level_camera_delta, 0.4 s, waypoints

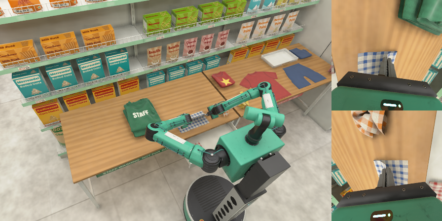R 442 1484 1176, -23 88 41, 38 47 -80, 2. L 178 1498 1080, -20 88 43, -38 -48 79, 2. Base. Camera 2359, 3 77 63, 100 -4 0

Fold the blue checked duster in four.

R509535478516500508498 L507525485515500507498 B500500500
